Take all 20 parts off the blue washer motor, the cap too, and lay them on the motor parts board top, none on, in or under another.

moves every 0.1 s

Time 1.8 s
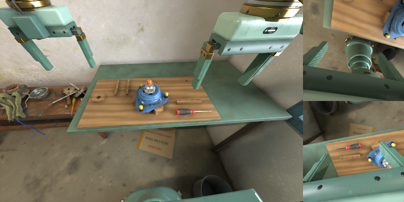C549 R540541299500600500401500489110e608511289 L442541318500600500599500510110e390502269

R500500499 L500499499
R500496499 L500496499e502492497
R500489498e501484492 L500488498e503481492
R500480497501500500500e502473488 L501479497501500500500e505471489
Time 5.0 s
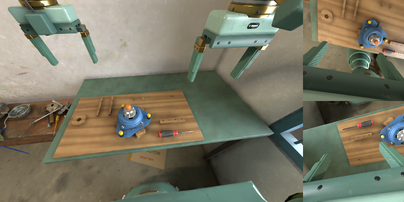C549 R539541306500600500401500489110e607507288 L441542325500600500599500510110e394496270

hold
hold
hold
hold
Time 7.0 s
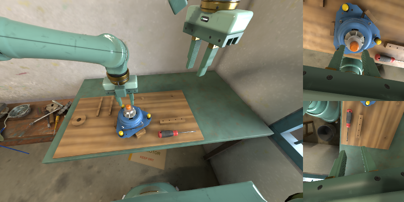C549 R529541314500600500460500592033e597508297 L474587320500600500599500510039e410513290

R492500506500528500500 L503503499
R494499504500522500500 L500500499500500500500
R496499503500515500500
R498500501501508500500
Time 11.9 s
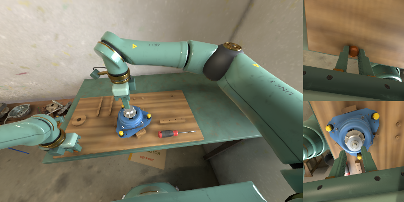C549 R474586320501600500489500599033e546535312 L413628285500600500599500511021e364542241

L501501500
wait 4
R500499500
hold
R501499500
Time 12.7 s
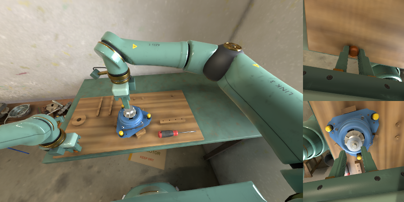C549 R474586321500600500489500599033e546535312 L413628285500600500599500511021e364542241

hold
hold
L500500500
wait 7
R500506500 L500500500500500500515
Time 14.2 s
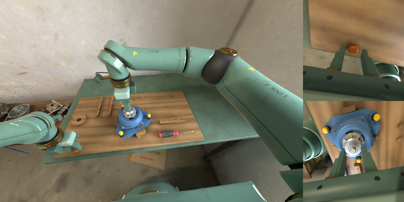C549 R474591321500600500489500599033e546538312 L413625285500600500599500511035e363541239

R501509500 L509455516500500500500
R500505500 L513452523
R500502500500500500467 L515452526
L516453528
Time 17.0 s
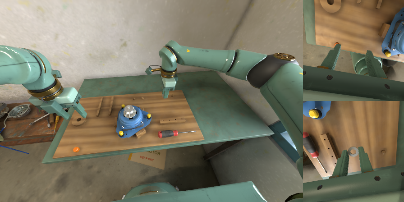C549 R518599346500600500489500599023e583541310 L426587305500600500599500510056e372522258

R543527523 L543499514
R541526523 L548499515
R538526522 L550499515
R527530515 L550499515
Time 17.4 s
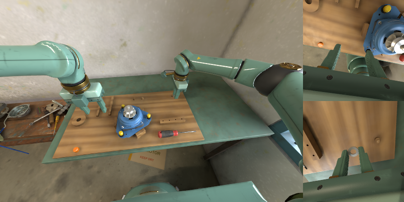C549 R538613357500600499489501599023e590546307 L447587311499600500599501510056e385518275

R517533509 L550499516
R507530504 L548499515
R501524501 L546499514
R499517499 L537499511
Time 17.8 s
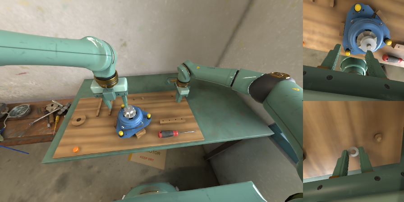C549 R543626359501600500488501599023e589553306 L467587317499600500599501510056e403515287

R500511499 L525499508
R500505499 L512499504
hold
hold
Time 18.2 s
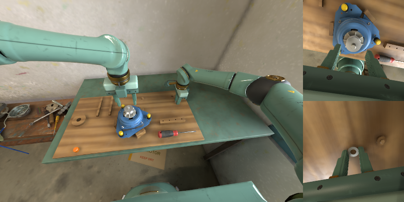C549 R543629359501600500489500599023e589555306 L474587320500600500599500510056e409515291

L500500499
hold
hold
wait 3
R500499499500500501514 L500507499
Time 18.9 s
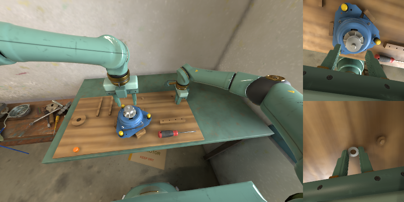C549 R542629359501600500488500599023e589554306 L474587320500600500599500510056e409516291

R500498499500500501513 L500516499
R500490499 L500522499
R499479499e504493500 L500523500
R494470494500500501500 L500519500
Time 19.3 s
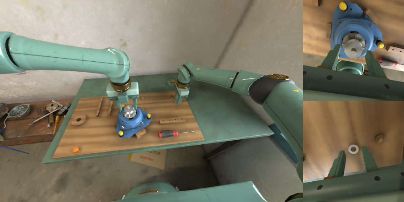C549 R542626359500600500489500599036e590553306 L474594319500600500599500510056e409521292

R488466488500500503500 L499512499
R479464480499500505500 L500505499
R472465474499500507503 L500501499500500500460
R469467472499500508500 L500500499500500500460
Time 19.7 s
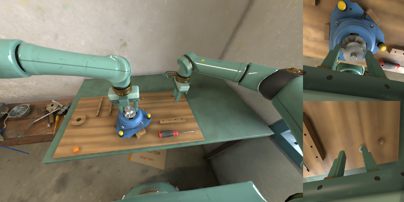C549 R536612353494600500489500599036e594547305 L474599320500600500599500510056e410523293

R471469472498500508497 L500500499500500500460
R477475478498500506500 L500500500500500500490
R484482484499500504500 L500500500500500500490
R491491491 L500500500500500500490
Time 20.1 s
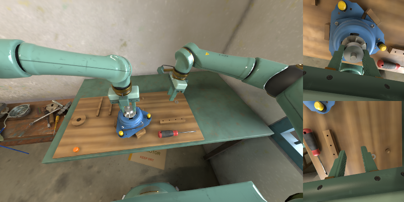C549 R524600343484599499489500599034e595545305 L474599320500600500599500510039e410523293

hold
hold
hold
hold
hold
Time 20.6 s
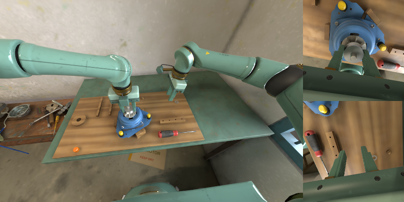C549 R523599341483599498489500599034e595545305 L474599320500600500599500510039e410523293

L500490499
L500480499
L500472499
L500469499
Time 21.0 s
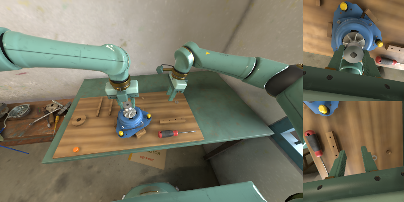C549 R523599341483599498489500599034e595545305 L474592319500600500599500510039e409518291

L497469499
L492472496
L482483491
L470494486
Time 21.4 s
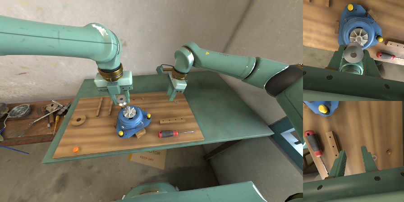C549 R523599341483599498489500599034e594545305 L470581318500600500599500510039e405512287

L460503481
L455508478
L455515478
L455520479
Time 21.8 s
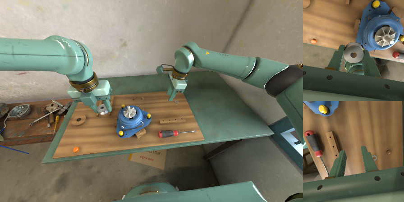C549 R523599341483599498489500599034e595545305 L450585309500600500599500510039e388515277

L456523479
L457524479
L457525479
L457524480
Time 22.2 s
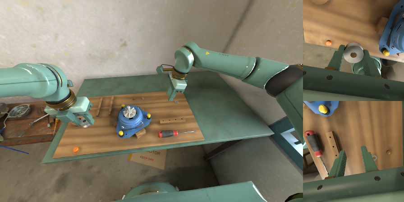C549 R523599341483599498489500599034e595545305 L434594301500600500599500510039e374524262

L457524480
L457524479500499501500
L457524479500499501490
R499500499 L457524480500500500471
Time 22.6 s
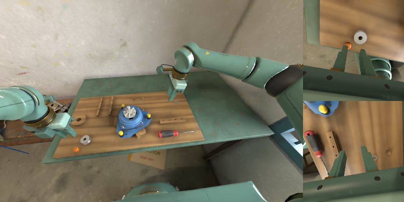C549 R523599341483599498489500599034e595545305 L413606292500600500599500511013e364534243

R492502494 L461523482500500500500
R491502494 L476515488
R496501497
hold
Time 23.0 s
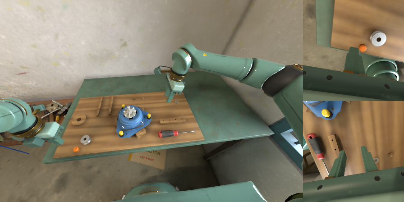C549 R520599340483599498489500599034e593545306 L404612288501600501599499511000e362539231

R501500500 L501499500500500500540
L505502502500501500540
L512505506500502500540
L522508512500504500515
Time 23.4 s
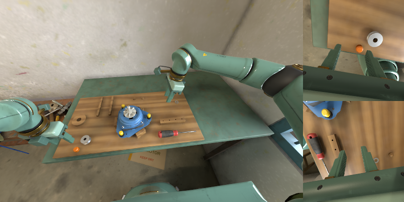C549 R520599340483599498489500599034e593545306 L408613290501600500600499509056e362538234

L531510516500505500500
L530510515500505501500
L522508511500503501500
L513504506
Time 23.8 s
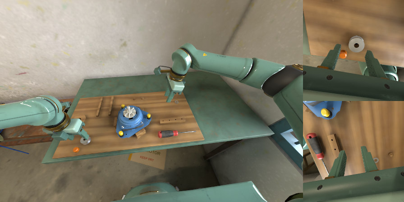C549 R520599340483599498489500599034e593545305 L418617295499600500600501503056e366538250

hold
hold
hold
hold
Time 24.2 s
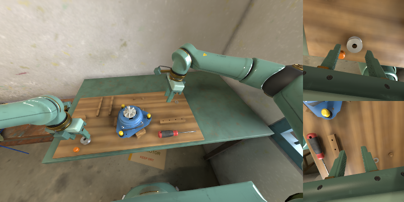C549 R520599340483599498489500599034e593545306 L419617296500600500600500503056e367538251

L501507501
L502515501
L502520500
L501520500
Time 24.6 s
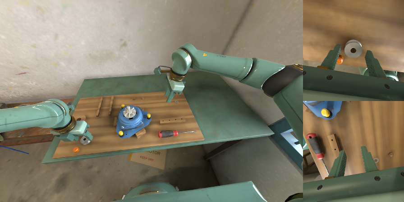C549 R520599340483599498489500599034e593545306 L420623296500600500600500503056e368540253

L500516500
L500511500
L500506499500501500500
hold
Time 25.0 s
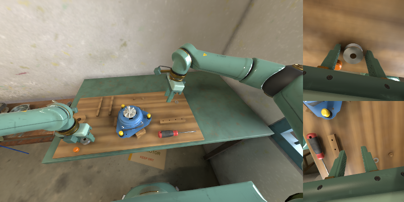C549 R520599340483599498489500599034e593545306 L420628296500600500600500502056e368542255

hold
L500499499500500500460
L500499500500500500460
L500499500500500500460
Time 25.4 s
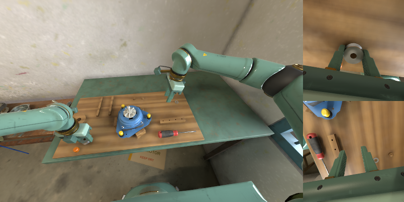C549 R520599340483599498489500599034e593545306 L420628296500600500600500502039e368542255

L500500500500500500490
L500500499500500500490
L500500499500500500490
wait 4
L500490499
L499481499
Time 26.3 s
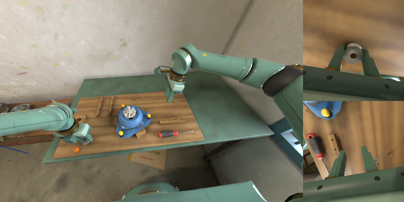C549 R520599340483599498489500599034e593545306 L420627296500600499600500502039e368542254

L495477497500499500500
L489479494
L478487488500497500500
R499500498 L467495483500496500500
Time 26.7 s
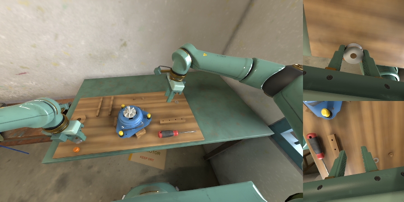C549 R520599340483599498489500599034e593545306 L416619294500600500600500503039e365539246

R492501494 L462499481500495500500
R484504489 L463501481500496500500
R474508482 L472507486500497500500
R466511476 L483513492
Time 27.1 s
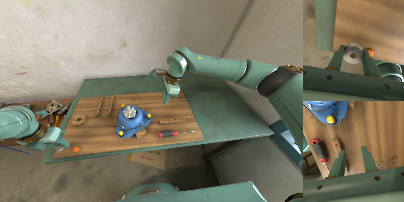C549 R514601336483599498489500599034e590547307 L400620286501600500599499510039e362541229

R462512474 L492517496500499501500
R464511475 L498517499
R471508479 L501514500
R480506485 L501510500
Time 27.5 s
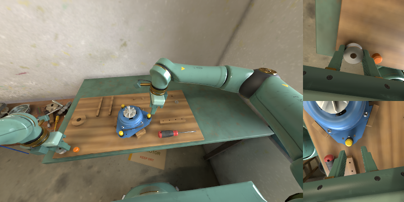C549 R499606325483599498489500599034e579551310 L398627286500600500599500511039e362542230

R491503493
R497500497
L500500499
hold
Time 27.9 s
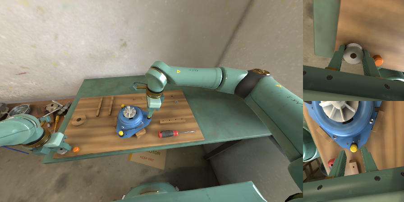C549 R496607323483599498489500599034e577552311 L398628286500600500599500511039e362542230

R501501500 L500500499500500500514
R500510499
R500518498 L500498500
R500519498 L500489500
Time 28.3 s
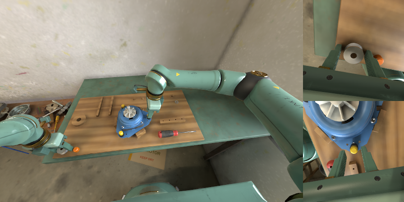C549 R496610323483599498489500599034e577554310 L398628285500600500599500511053e362542230

R500514499 L501478501500500500523
R500508499 L507469504
R500503500500500500466 L513463509
R500500500 L522461516e502488522
